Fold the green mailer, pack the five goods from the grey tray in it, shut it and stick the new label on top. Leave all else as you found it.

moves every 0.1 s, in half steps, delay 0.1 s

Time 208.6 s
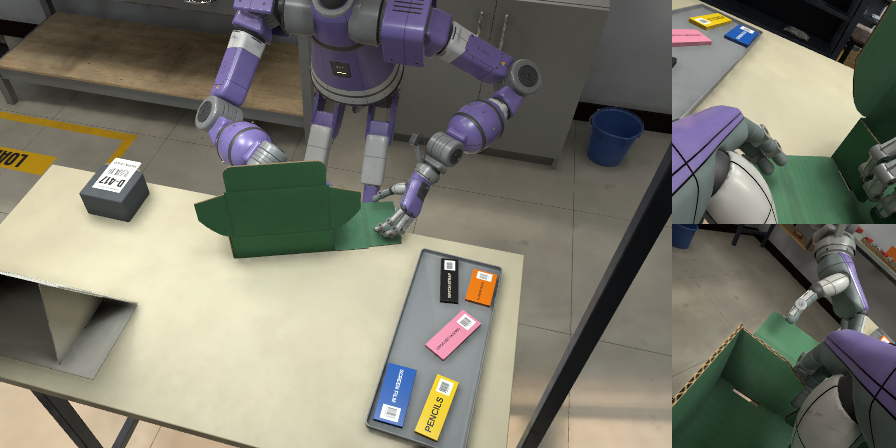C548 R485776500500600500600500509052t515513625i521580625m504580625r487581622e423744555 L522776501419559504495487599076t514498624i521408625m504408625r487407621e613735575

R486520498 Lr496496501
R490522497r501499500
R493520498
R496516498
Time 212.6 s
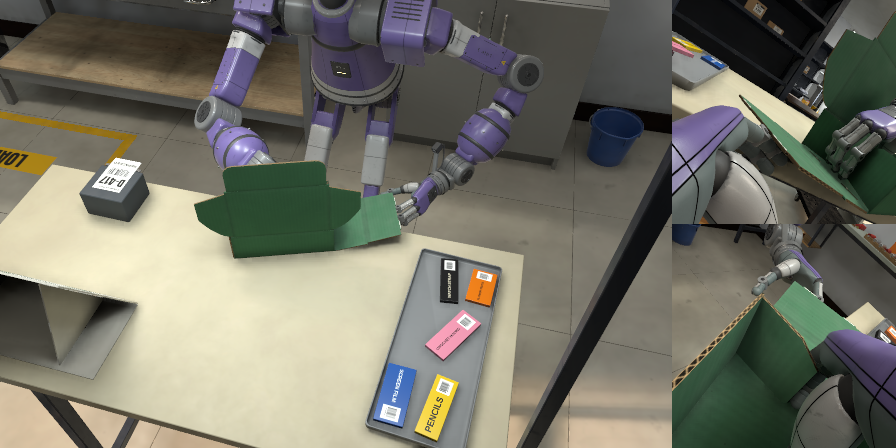C548 R481782500500600500600500510051t515514624i521580625m504580625r488580621e422746557 L527784518404529499505520598076t514498624i521408625m504408625r487407621e616730580

L490460497
L488462494496502498500
L485464491492504496500
L483468488489504496500
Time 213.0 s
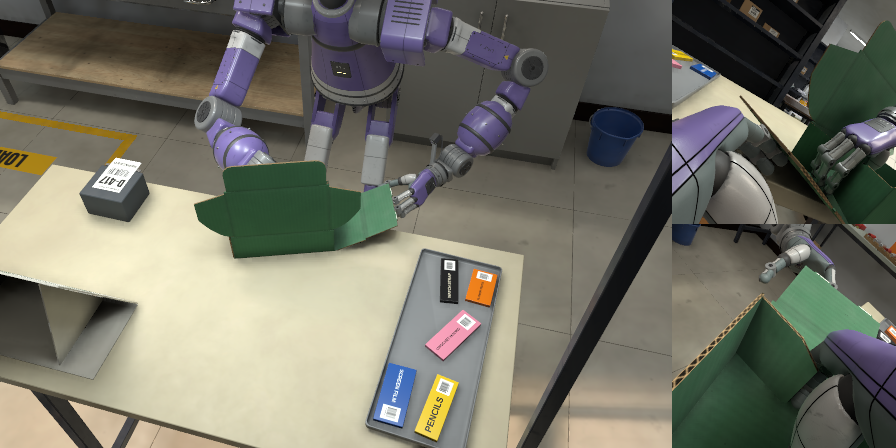C548 R481782500500600500600500509051t515514624i521580625m504581625r487581622e422746557 L525777517405531499506521598076t514498624i521408625m504408625r487407621e617727580

Rt500496500i500500501m500501501 L483468488488504494500
L481470485484506492500
L478472484481506489500
Rt500501500i500501500 L477476483480506490500
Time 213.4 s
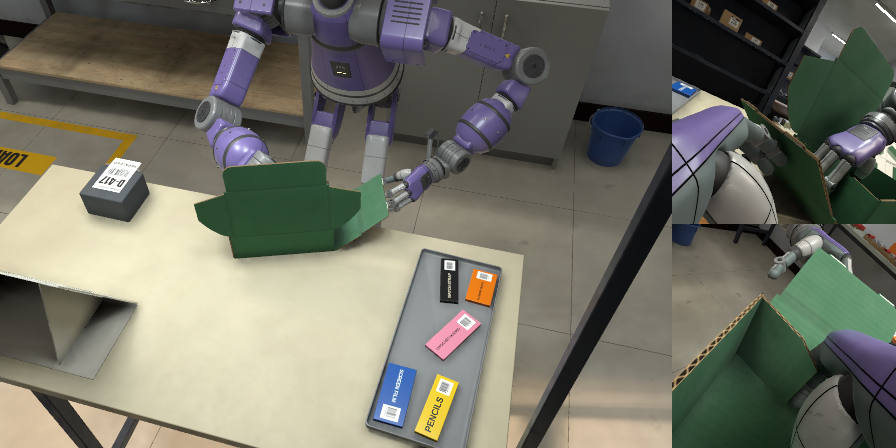C548 R481782500501600500600499509055t515511624i521580626m504581625r487581622e422746557 L521771515406535499511531595076t514498624i521408625m504408625r487407621e618726578

Rt500502500r501499500 L475476484479508489500
Rt500503500 L475480484477510487500
L472480481475510487500
Rt500504500m500500501 L471482479473510485500
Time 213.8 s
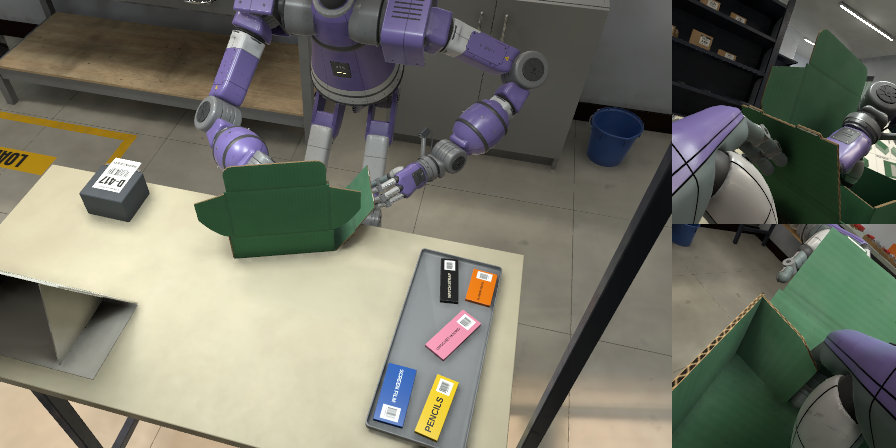C548 R481782500501600500600499509055t515511624i521580626m504581625r488581622e422746557 L516767511410543498519544588075t514498624i521408625m504408625r487407621e617728576

Rm500499500 L474484482475508487500
Rt500504500 L484492489
Rt500504500r499499500 L494496495496502498500
Li501498500
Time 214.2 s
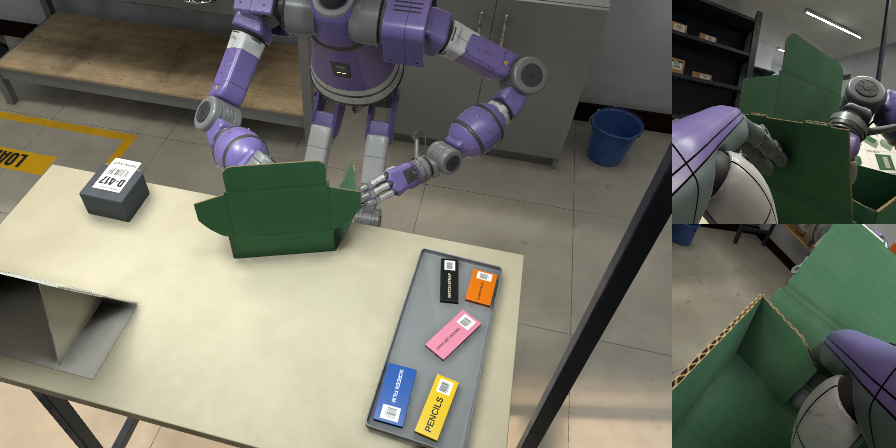C548 R481782500501600500600499509054t515512624i521580626m504581625r488581622e422746557 L512764508413549496526554580075t514498624i521408625m504408625r487407621e615730571

Rt500504500
R500510500t500504500
R500502500m501498500
R503494500t500504500
R510480500t500502500i499500499 Li500499500
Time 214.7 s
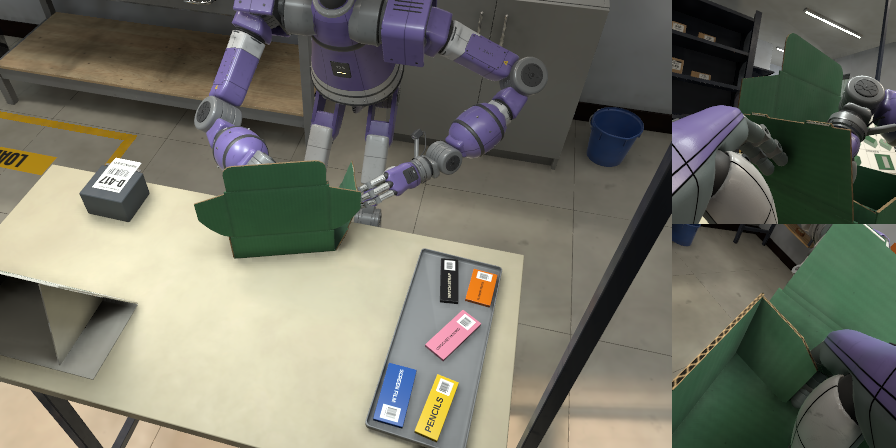C548 R481782500500600500600500509051t515514624i521580626m504581625r487581622e422746557 L512764508413549496527554580076t514498624i521408625m504408625r487407621e615730571

R518466501t500498500
R522456503m500503500
R522448503i500499500
R512436503m499504501r501499500 L500502500
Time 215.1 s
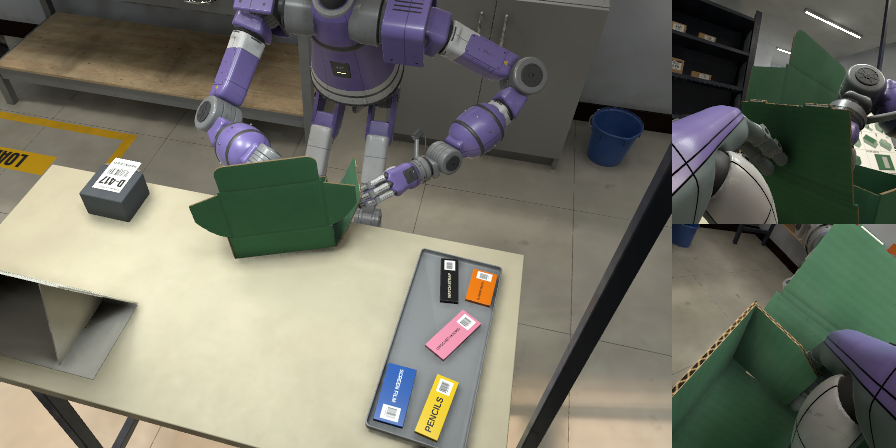C548 R484776500500600500600500509049t515515624i520581625m505577625r487581622e423744555 L512764508413549496527554580076t514498624i521407625m504408625r487407621e615730571

R498428504t500499500i501499501m499505501
R465434504
R433452501m500501500r500501500e456472506 Li500501500
R406478497m500499500
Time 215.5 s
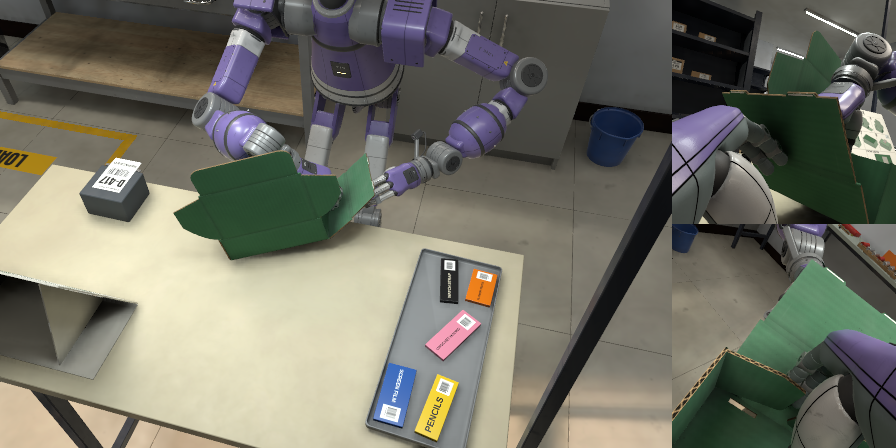C548 R483762501500600500600500509052t515514624i521580626m504582626r488580622e421739552 L512764508413549496527554580076t514498624i521407625m504408625r487407621e615730571

R395502495
R398522496
R405532495t500503500i500497500m500496500r500497500
R426550496t500504500m500498500r500495500
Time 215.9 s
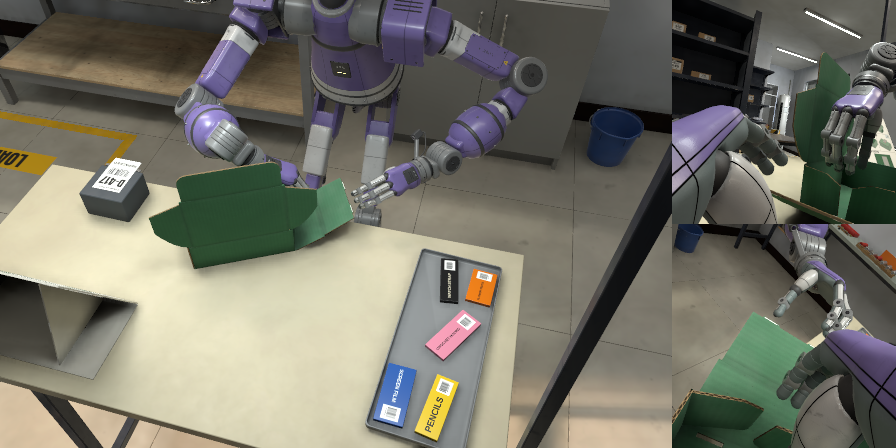C548 R463761500500600500600500509052t515514624i521580626m504581626r488581622e411736557 L512764508413549496527554580075t514498624i521408625m504408625r487407621e615729571

R444566496t501515498i500492499m500495499
R469574496t500501500i500499500m500499500
R488568497t501509499i500493499m500494499
R497552500t500495501i500502500m500499500
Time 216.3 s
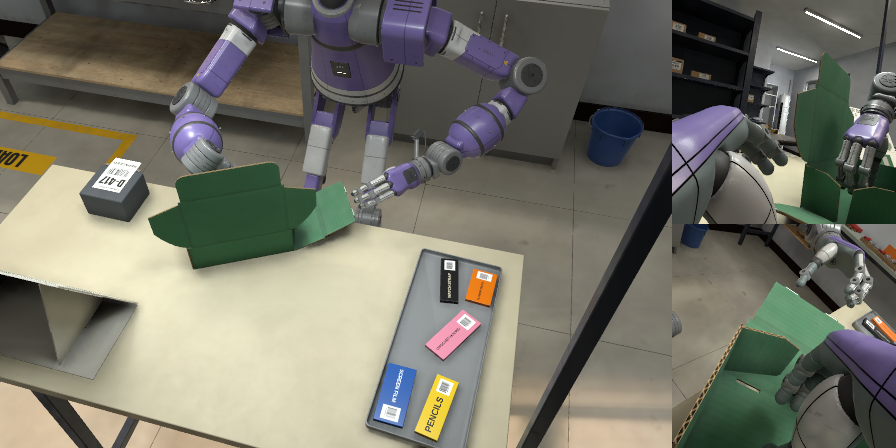C548 R451773499500600500600500509037t515523624i521574625m504577625r488576622e408739562 L512764508413549496527554580075t514498624i521408625m504408625r487407621e615729571

R500534500
R500522500
R500516500i500501500
R500508500
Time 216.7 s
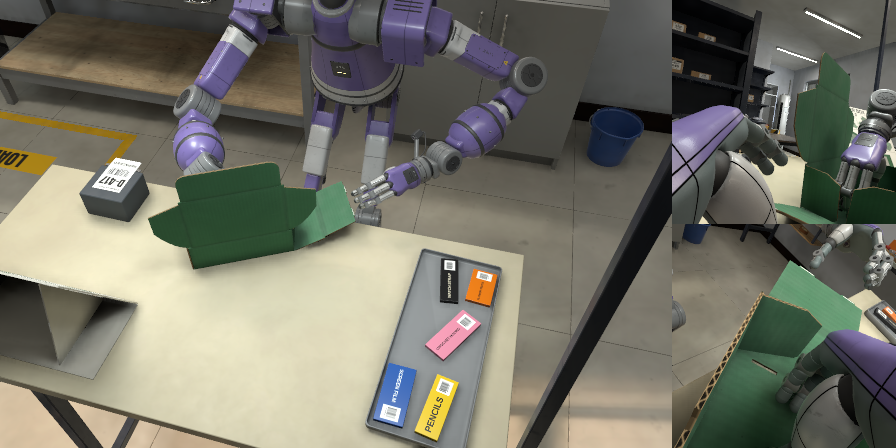C548 R450782499500600500600500509041t515519625i521576625m504575625r488576622e409742563 L512764508413549496527554580075t514498624i521408625m504408625r487407621e615729571

Rt499499500
hold
Rm500501500
L501502502
R496496498500504500500 L509512515509496505500
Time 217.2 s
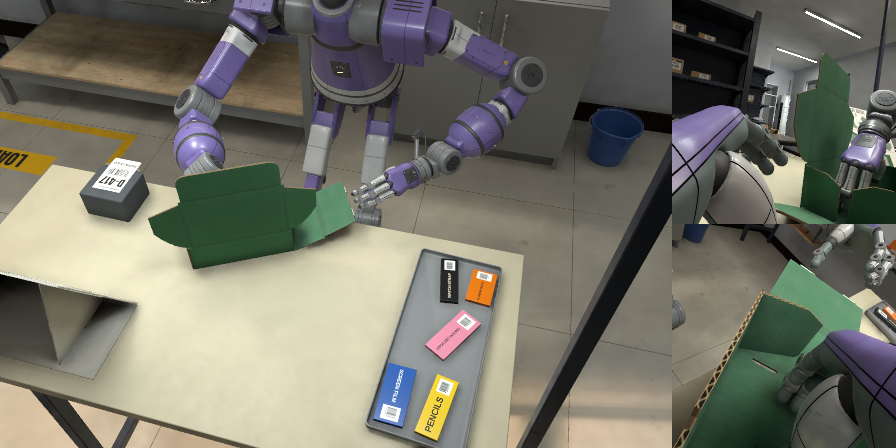C548 R450782499500600500600500509042t516518624i521575625m504575625r488576622e409742563 L512764508413549496527554580075t514498624i521408625m504408625r487407621e615729571

R490486497500508500500i500500501 L519524531519492511500
R481482495500516500500t499499500 L523530540527490515500
R473488491500522500500 L521530540527490515500
R465496487500528500500 L507530535525490513500
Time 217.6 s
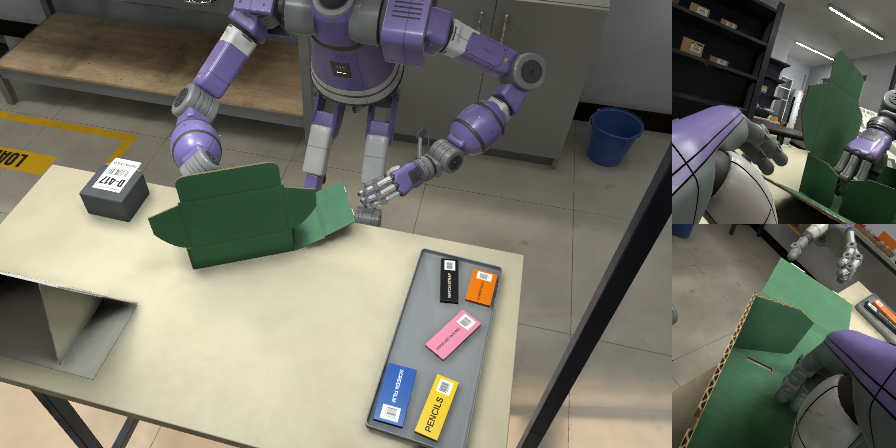C548 R447779498500600500600500499043t515518624i521575626m504576625r488576622e407741565 L516770516409541498517542589075t514498624i521408625m504408625r487407621e616730579

R462500487500530500500i500500499 L495532529521492511500
R463500488500530500500 L489532529519492511500
R463500488500528500500 L491530527517492509500
R465500487500528500500 L491530527520492510500
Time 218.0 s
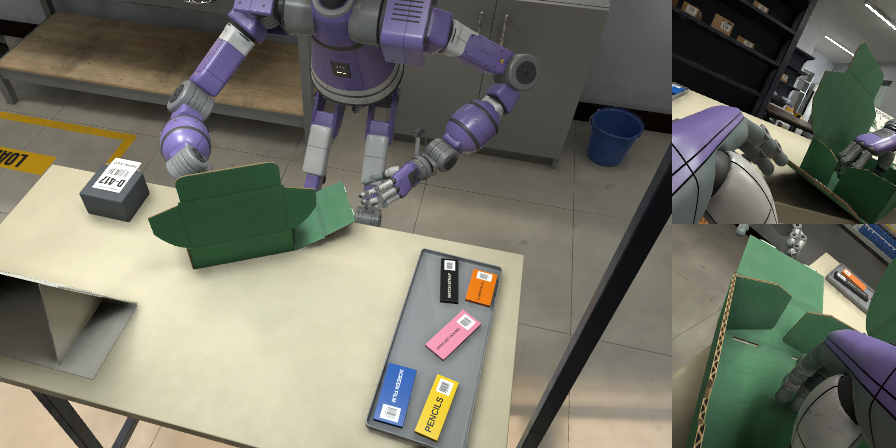C548 R440779496500600500598500481043t515518624i521575625m504576625r488576622e404741567 L515775521406535498510531594075t514498624i521408625m504408625r487407621e615733584

R462500487500528500500 L487530525519494508500
R465500487499528498500 L477522513512496506500
R462500487500530500500 L466512501505498504500
R465500487498528501500 L459504493
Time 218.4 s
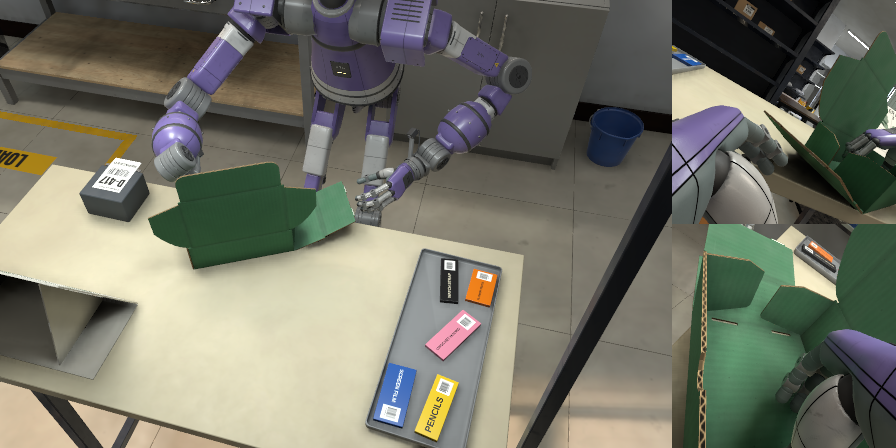C548 R433779493500600500592500461043t515517624i521575625m504576625r488576622e401741570 L511780525405530498504521598075t514498624i521408625m504408625r487407621e611739589

R471502489498522501500 L459506493503500500500
R479508493500516500500 L458508495
R488514497e493498508 L459504493
R493516498500504500500 L472494494501500502500
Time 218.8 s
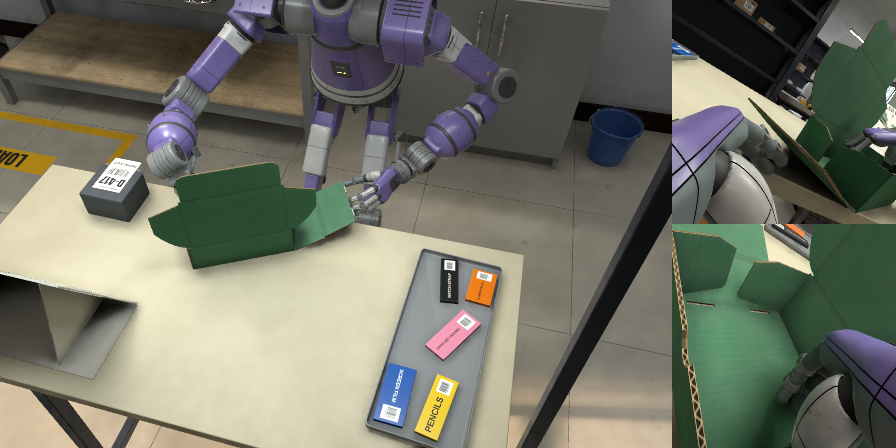C548 R427780491500600500586500448043t515517624i521575625m504576625r488576622e400742573 L503781524404529498504520598075t514498624i521408625m504408625r487407621e605747590

R494516499498504501500 L485484494
R497510500 L492480496
Rt500501500 L493480498
L492480496
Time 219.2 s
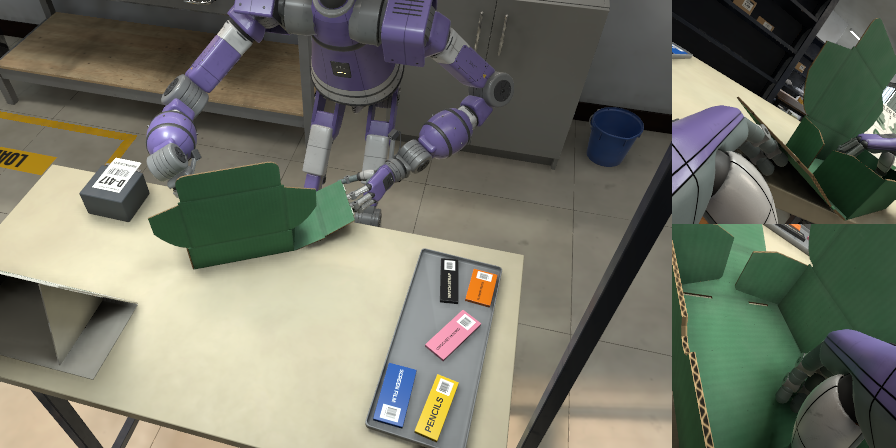C548 R426782491500600499584500446043t515517624i521576625m504576625r488576622e399742574 L499778523404529498504520598075t514498624i521408625m504408625r487407621e602751591

L491480495
Ri500500501 L491480495i500499500
L489480496
L491480495i501498500
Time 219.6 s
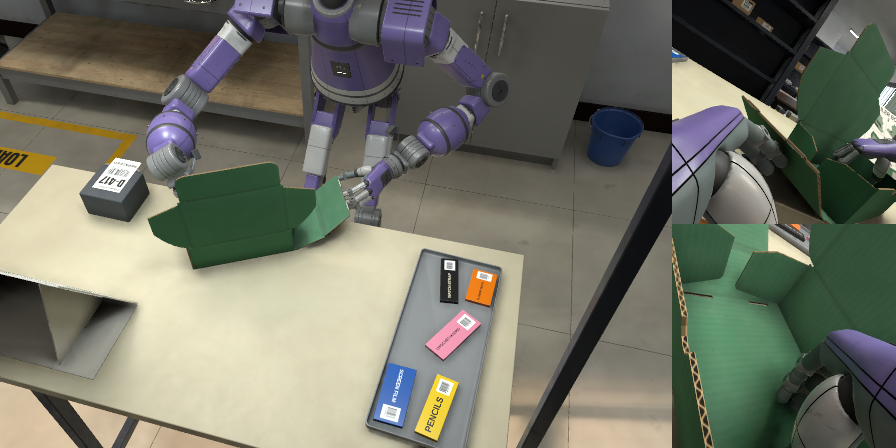C548 R426781491500600499584500446043t515518624i521575625m504576625r488576622e399742574 L497774522404529498504519598075t514498624i520409626m504408625r487407621e600753593

L489480493
hold
Li502497499
Li502496499
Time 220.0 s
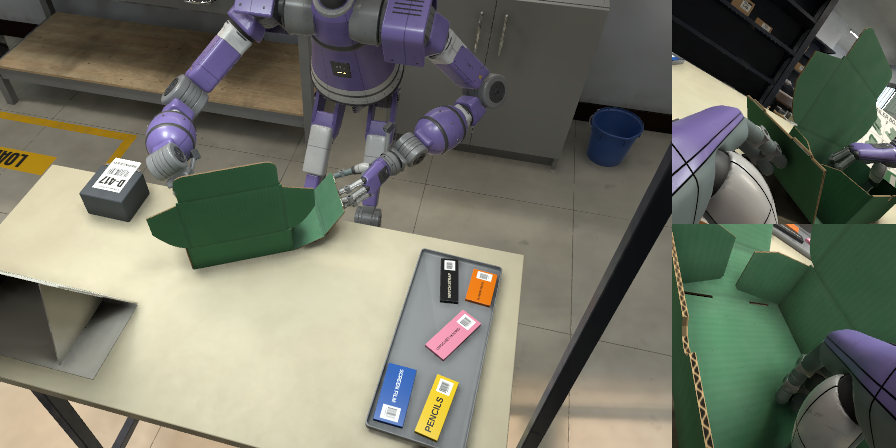C548 R426781491500600499584499446042t515518624i521575626m504576625r488576622e399742574 L496771521404529498504519598075t514498624i520410626m504408625r487407621e599754593

hold
L497498500i502496500
Ri500501500 L495494496
L492492496i503497500
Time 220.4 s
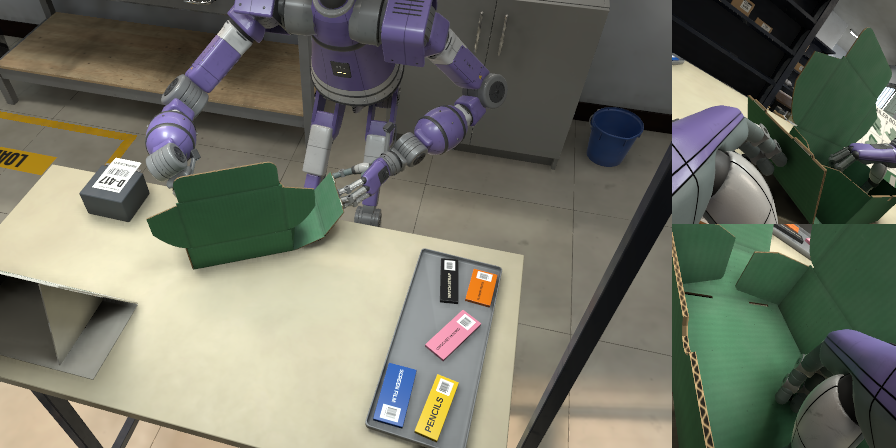C548 R426781491500600499584499446042t515518624i521575626m504576625r488576622e399742574 L496771521404529498504519598076t514498624i520408625m504408625r487407621e599754593

Ri500502500 L489490496
L489490496
L489490496
L491490495499500498500
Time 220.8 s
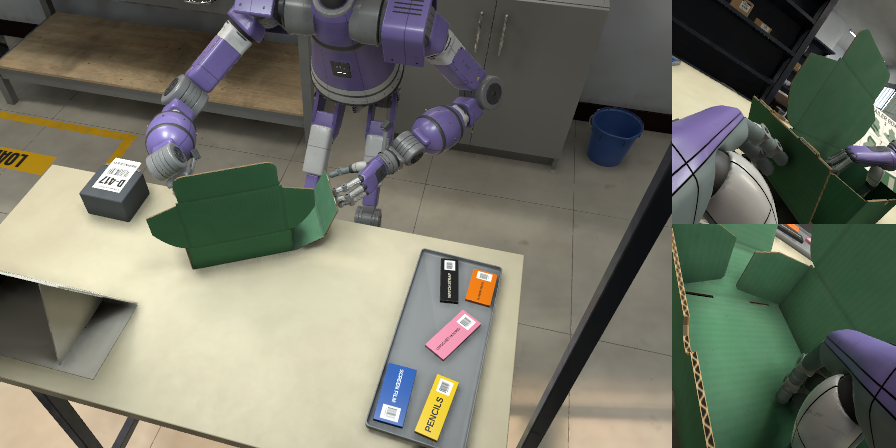C548 R426781491500600499584499446042t515518624i521575625m504576625r488576622e399742574 L494769520404529498504519598076t514498624i522407625m504408625r487407621e597756594

L493494498i501498500
hold
Rt500499500 L498500501500500500500
Li500499500
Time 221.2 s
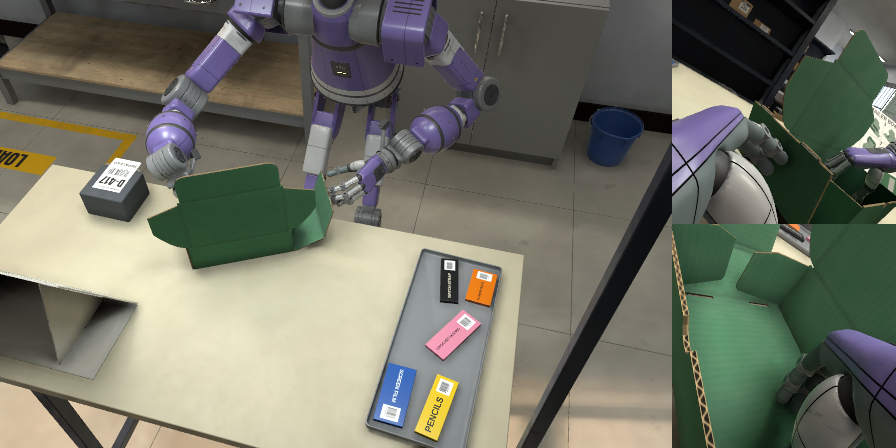C548 R426782491500600499584500446042t515519624i521576625m504576625r488576622e399742574 L493768520404529497503520598076t514498624i522406625m504408625r487407621e595757595

L497500500
L492500496495502496500
L487500493488504491500
L484500489484504489500i500500501
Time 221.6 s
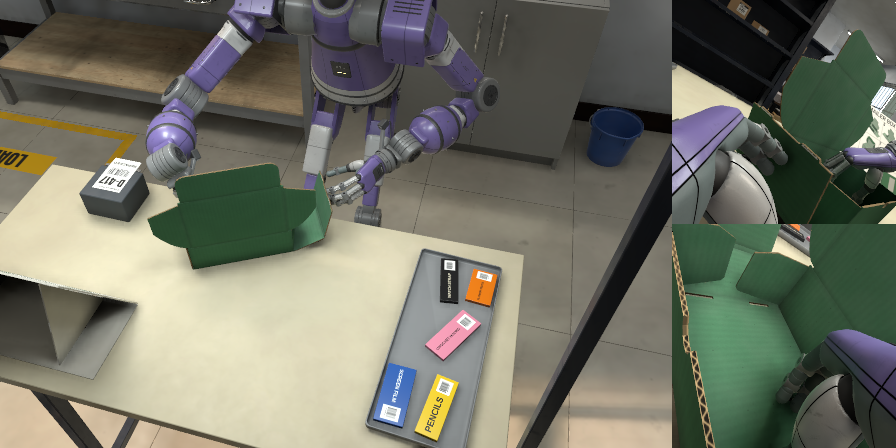C548 R426782491500600499584500446042t515519624i521576625m504576625r488576622e399742574 L493768520405531497504522597076t514498624i522406625m504408625r487407621e595757594

L485500487484504489500
Rt501498500 L483500488485504491500
L484500489485504491500i500499499
L484502489484504489500
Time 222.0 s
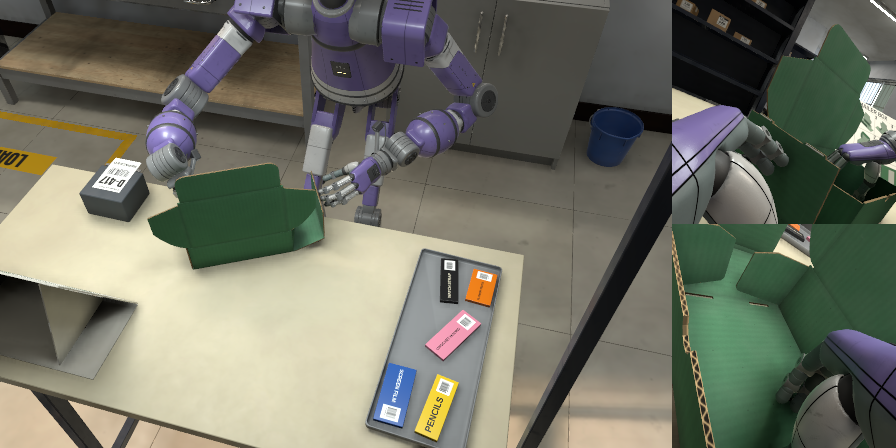C548 R426782491500600499584500446043t515518624i521576625m504576625r488576622e399742574 L489768517407538496509534594075t514498624i521409626m504408625r487407621e593760590

L484502489483506488500i500498499
L486504488482506486500
Rt500499501 L486504488481504489500
L486506488481504489500i500497499
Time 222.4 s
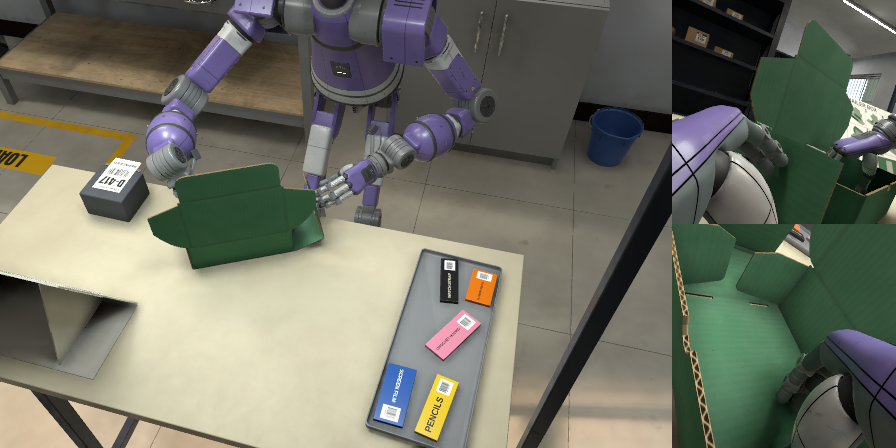C548 R426782491500600499584500446043t515518624i521576625m504576625r488576622e399742574 L487769515410544494515543589075t514498624i521409625m504408625r487407621e592760586

L485506487483506488500
L486506488483506488500i500497500
Rt500499500 L489508489483504488500i500499500
Ri501500500 L487510490483504488500i500501500
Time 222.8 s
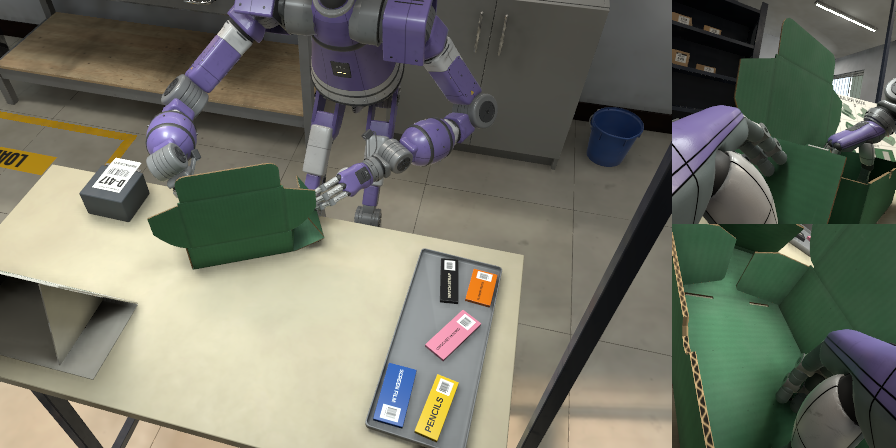C548 R426781491499600499584500446043t515518625i521576625m504576625r488576622e399741574 L484770513414550491522553582076t514498624i521405625m504409625r487407621e591761581

L487510490484504489500i500502500
L489510489484504489500m500497500
L489510489484504489500m500497501
L489510489484504489500m500497501
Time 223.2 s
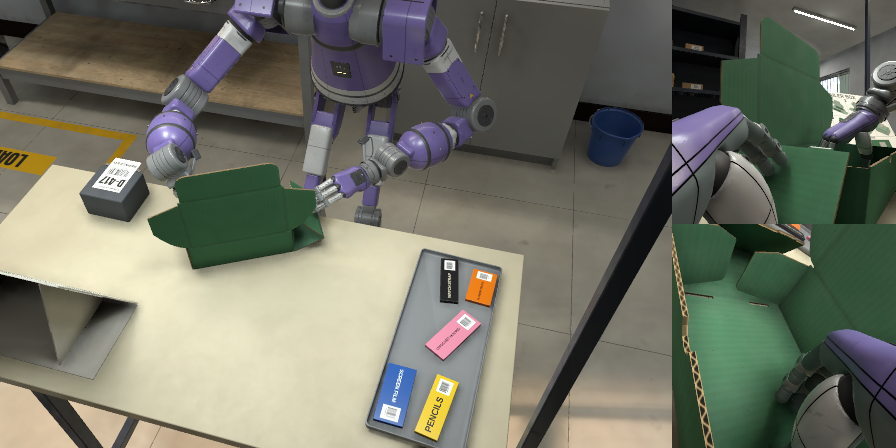C548 R426782491499600499584500446043t515518625i522576625m504576625r488576622e399741574 L482772510418555486528560575075t514498624i521407625m504409625r487407621e590762577

L488512491486506488500
Ri500500501 L490512490487504490500m500498500
L490512490487504490500
L492510493492502493500
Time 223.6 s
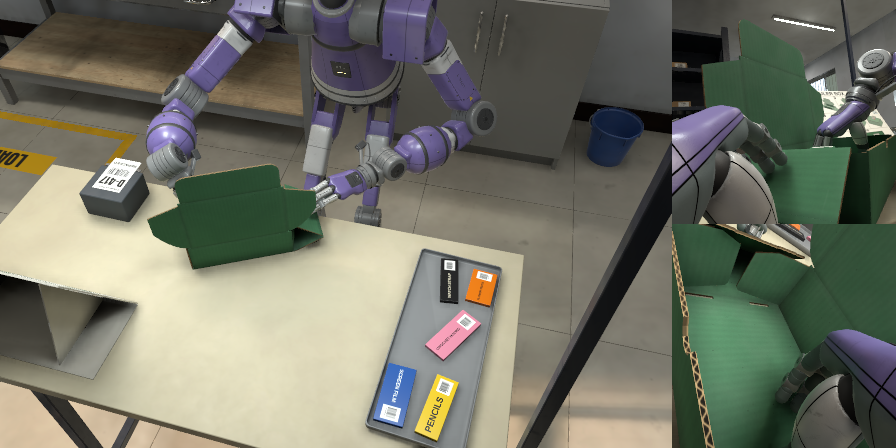C548 R426781491500600499584500446043t515517625i521575626m504576625r488576622e399742574 L480774508421559482535567566077t514498624i521407625m505405625r487407621e589762573

Lm499501501
Rt500501500i500501500 Lm499502501
Lm498503501
L498506497502502499500m498504501
Ri500501499 L494502495499502496500
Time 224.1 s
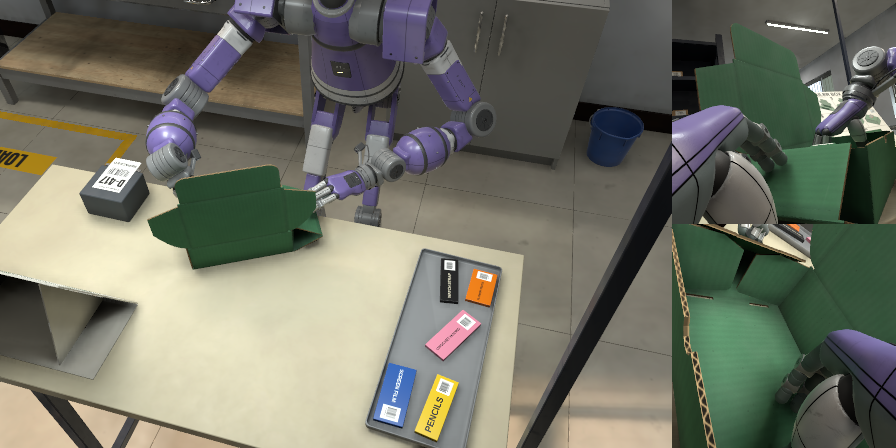C548 R426781491500600499584499446043t515518625i521576626m504576625r488576622e399742574 L480774508422559481536568564077t514498624i521407625m505405625r487407621e589762572

Rt500501499 L488498491497502492500m498504501
L487494490494502492500
L487492490492504493500m499503500
L489492489491504492500
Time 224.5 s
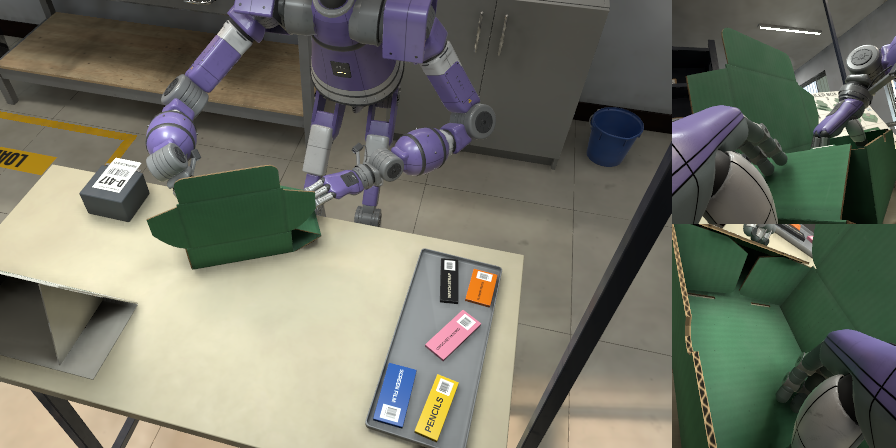C548 R426782491500600499584500446043t515518624i521576625m504576625r488576622e399742574 L479773507424561479539570560075t514498624i521407625m503408626r487407621e588762570

Ri500500501 L489494489490504490500m500501500
Rt501503500i500499500 L490494490488504491500
Rt501508500i500497500m500498500 L491494489488502491500m500499500
Rt500499500i500500501m500500501 L490494487488502491500
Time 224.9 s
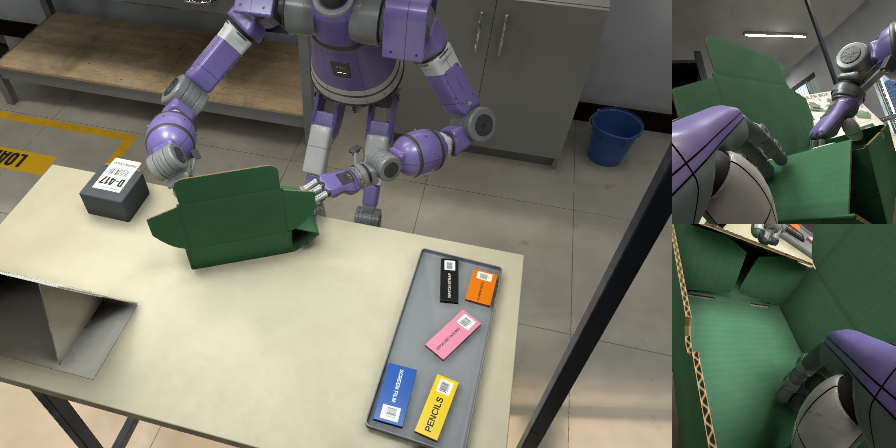C548 R426782491500600499584500446042t515519624i521576625m504576625r488576622e399742574 L477771504427564475545572553075t514498624i521407625m503410625r487407621e587761566

L489494489488504491500
Rt500497500m500501500 L490496487488504491500m501499500
Ri500501500 L491496489489504493500m501499501
Rt500500501 L492498493494502495500
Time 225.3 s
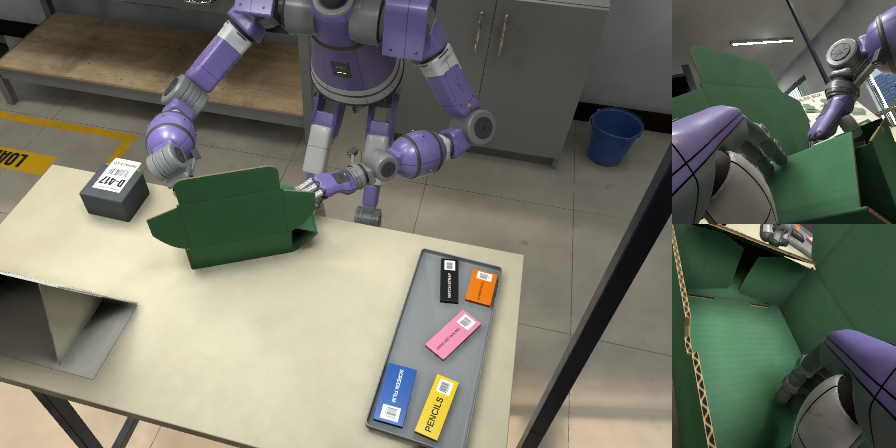C548 R426781491500600499584499446042t515518624i521574626m504575625r488576622e399742574 L475770502430566471550573546075t514498624i521407625m504408625r487407621e586760562

hold
Ri500502500 Lm500499500
L500500500
Lt501496500i500505500m500502499r500503500
